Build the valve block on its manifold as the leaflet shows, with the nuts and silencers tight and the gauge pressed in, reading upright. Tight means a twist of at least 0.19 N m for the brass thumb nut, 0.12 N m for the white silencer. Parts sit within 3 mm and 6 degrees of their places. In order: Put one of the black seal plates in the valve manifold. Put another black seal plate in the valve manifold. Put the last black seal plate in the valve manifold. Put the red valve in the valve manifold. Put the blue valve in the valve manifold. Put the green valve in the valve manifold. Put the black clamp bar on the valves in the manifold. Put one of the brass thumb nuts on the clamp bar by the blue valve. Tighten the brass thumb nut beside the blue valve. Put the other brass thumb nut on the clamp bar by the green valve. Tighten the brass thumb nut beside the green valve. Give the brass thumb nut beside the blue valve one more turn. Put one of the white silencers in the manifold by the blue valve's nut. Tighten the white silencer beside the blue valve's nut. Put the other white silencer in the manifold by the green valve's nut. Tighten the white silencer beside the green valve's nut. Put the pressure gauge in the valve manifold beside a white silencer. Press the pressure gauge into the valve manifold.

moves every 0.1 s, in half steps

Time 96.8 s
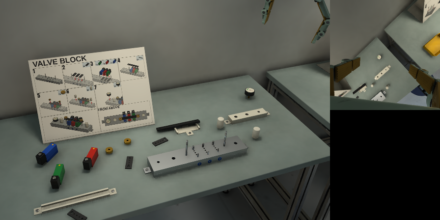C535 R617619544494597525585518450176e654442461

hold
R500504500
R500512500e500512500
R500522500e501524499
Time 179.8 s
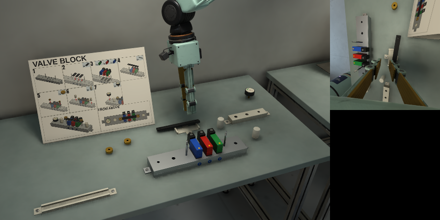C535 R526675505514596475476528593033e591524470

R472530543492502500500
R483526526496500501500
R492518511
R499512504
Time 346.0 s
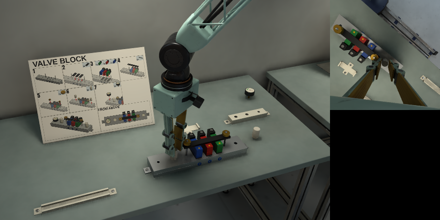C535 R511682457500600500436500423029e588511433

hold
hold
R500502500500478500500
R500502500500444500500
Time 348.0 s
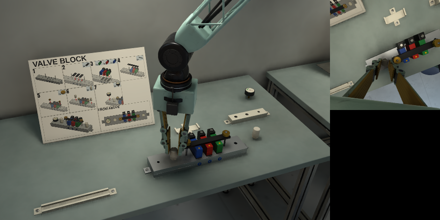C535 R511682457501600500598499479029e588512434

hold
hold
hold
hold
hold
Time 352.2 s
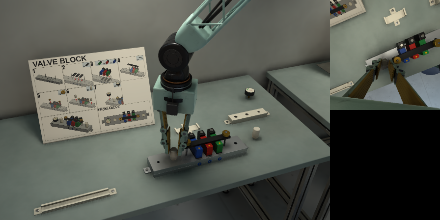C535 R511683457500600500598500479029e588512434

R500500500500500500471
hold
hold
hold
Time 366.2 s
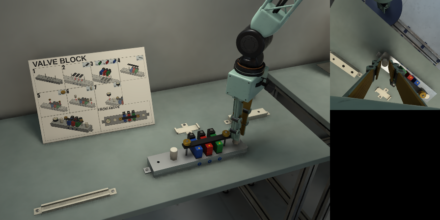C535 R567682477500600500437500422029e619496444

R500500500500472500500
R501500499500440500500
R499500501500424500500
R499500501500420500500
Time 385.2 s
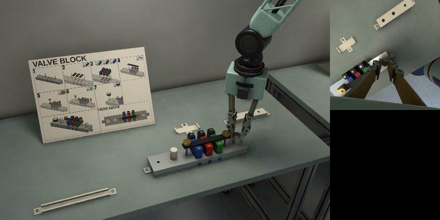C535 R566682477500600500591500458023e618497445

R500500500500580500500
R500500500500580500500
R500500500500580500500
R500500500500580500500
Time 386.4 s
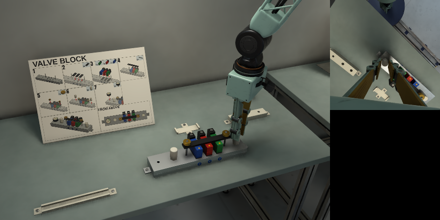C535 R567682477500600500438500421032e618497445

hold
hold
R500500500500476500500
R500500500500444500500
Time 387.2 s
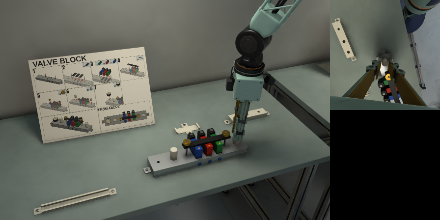C535 R566682477500600500498500400029e618497445

R500500500500420500500
R500500500500420500500
R500500500500420500500
R500500500500420500500
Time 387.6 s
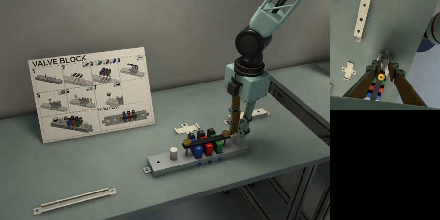C535 R566682477500600500556500417029e618497445

R500500500500420500500
R500500500500420500500
R500500500500420500500
R500500500500436500500
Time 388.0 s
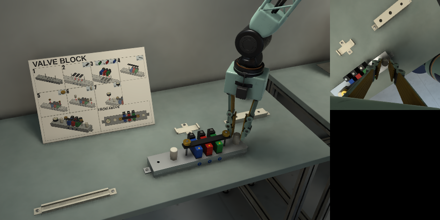C535 R566682477500600500591500458029e618497445

R500500500500468500500
hold
hold
R501500501500502500471
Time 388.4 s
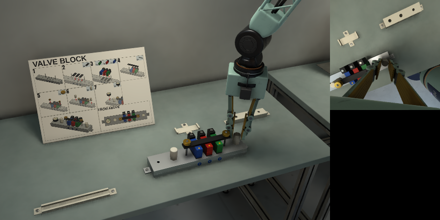C535 R566682477500600500598500479029e618497445

hold
R500500500
hold
R500500500500516500500
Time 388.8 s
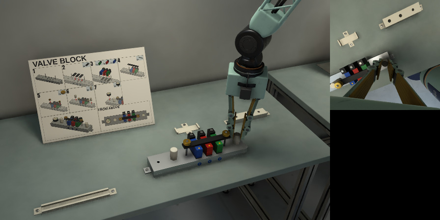C535 R567682477500600500598500479023e618497445

R500500500500548500500
R500500500500572500500
R500500500500580500500
R500500500500580500500
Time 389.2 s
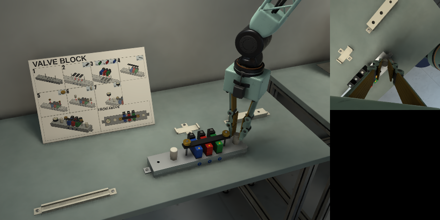C535 R567682477500600500582500442023e618497445

R500500500500580500500
R500500500500580500500
R500500500500580500500
R500500500500580500500
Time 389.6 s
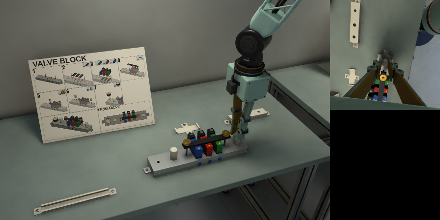C535 R567682477500600500526500403023e618497445

R500500500500580500500
R500500500500580500500
R499500501500580500500
R499500501500580500500
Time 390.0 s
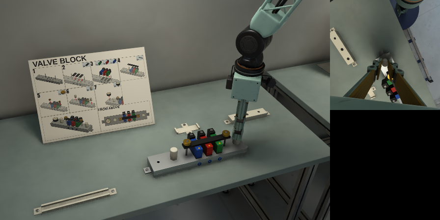C535 R567682477500600500472500404023e618497445

R499500501500570500510
R499500501501538501505
hold
R500500500500500500500
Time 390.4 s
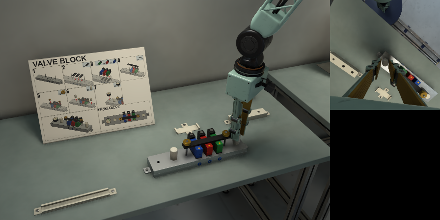C535 R567682477499600500436500423029e619496445

hold
hold
R501500499500464500500
R501500499500430500500
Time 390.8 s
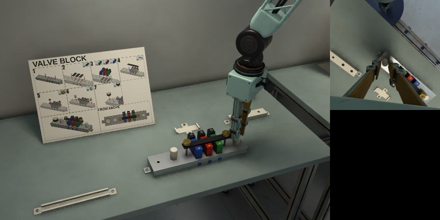C535 R567682477500600500445500416029e619497445

R500500500500420500500
R500500500500420500500
R500500500500420500500
R500500500500420500500
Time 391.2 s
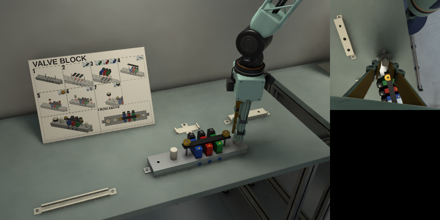C535 R567682477500600500504500400029e619497445

R500500500500420500500
R500500500500420500500
R500500500500420500500
R500500500500420500500
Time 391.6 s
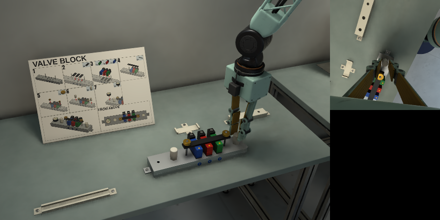C535 R567682477500600499561500421029e618497445

R500500500500420500500
R500500500500420500500
R500500500500422500500
R500500500500448500500
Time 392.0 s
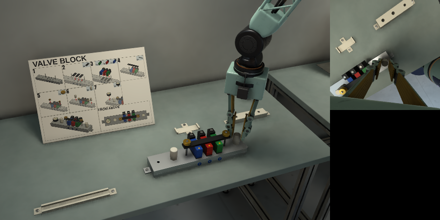C535 R567682477500600499596500471029e618497445

R500500500500480500500
hold
R501500499500502500471
hold
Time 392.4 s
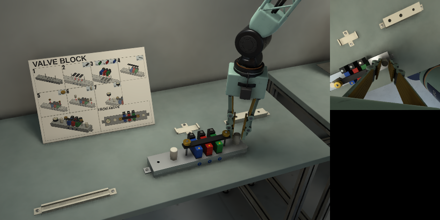C535 R567682477500600499598500479027e618497445

hold
hold
R500500500500502500500
R500500500500528500500
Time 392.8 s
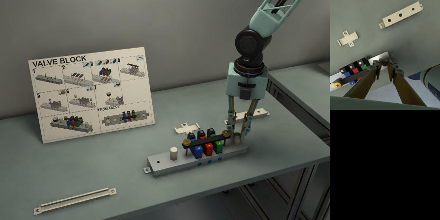C535 R566682477500600499597500476023e618497445

R500500500500562500500
R501500499500578500500
R500500500500580500500
R500500500500580500500
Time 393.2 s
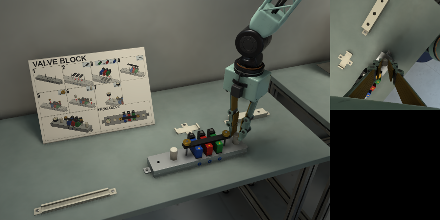C535 R566682477500600500567500426023e618497445

R500500500500580500500
R501500499500580500500
R501500499500580500500
R501500499500578500500
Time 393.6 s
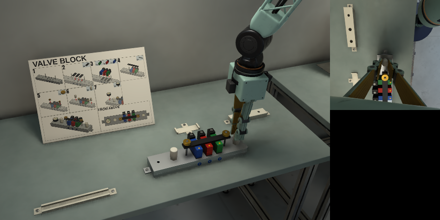C535 R566682477500600500512500401023e618497445

R501500499500580500500
R501498499500580500500
R501498499500580500500
R501498499500580500510
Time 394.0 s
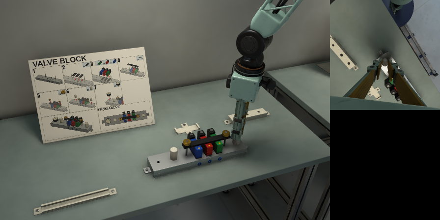C535 R567682477499600500452500412023e619496445

R500498500500558500505
R500498500500526500500
hold
hold
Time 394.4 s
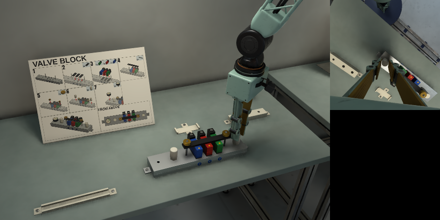C535 R567682477499600500436500423029e619496444

R500500500500476500500
R500500500500444500500
R500500500500424500500
R500502500500420500500
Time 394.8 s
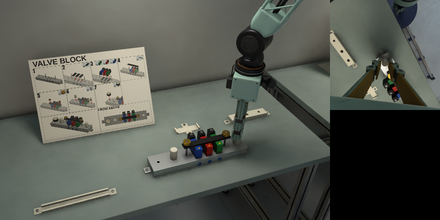C535 R567682477499600500475500403029e619496445

R500502500501420499500
R500500500501420499500
R500500500500420500500
R500500500500420500500
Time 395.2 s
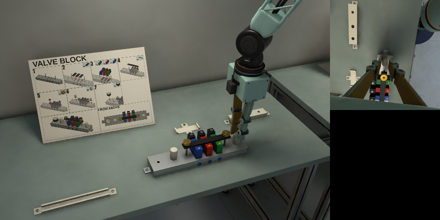C535 R567682477500600500536500407029e618497445

R500500500500420500500
R500500500500420500500
R500500500500420500500
R500500500500420500500
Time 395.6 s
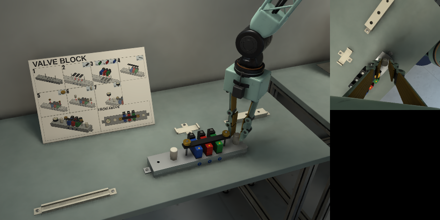C535 R567682477500600500583500445029e618497445

R500500500500420500500
R500500500500436500500
R500500500500468500500
hold
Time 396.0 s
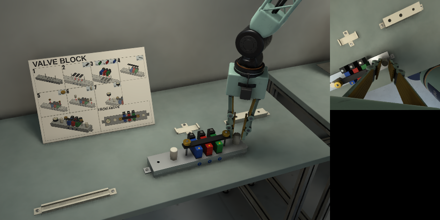C535 R567682477500600500598500479029e618497445

hold
R500500500500502500471
hold
R500500500500500500500
hold
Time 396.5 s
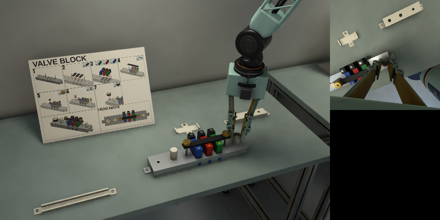C535 R567682477500600500598500479024e618497445

hold
hold
R500500500500516500500
R500500500500548500500
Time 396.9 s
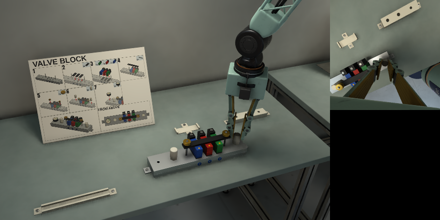C535 R567682477500600500595500469023e618497445

R500500500500572500500
R500500500500580500500
R500500500500580500500
R500500500500580500500
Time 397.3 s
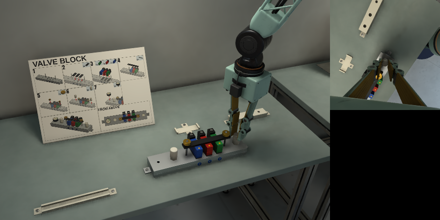C535 R567682477500600500560500420023e618497445

R500500500500580500500
R500500500500580500500
R501500499500580500500
R500500500500580500500
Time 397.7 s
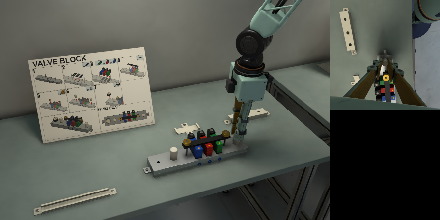C535 R567682477500600500503500400023e618497445

R500500500500580500500
R500500500500580500500
R501500499500580500500
R501500499500570500510
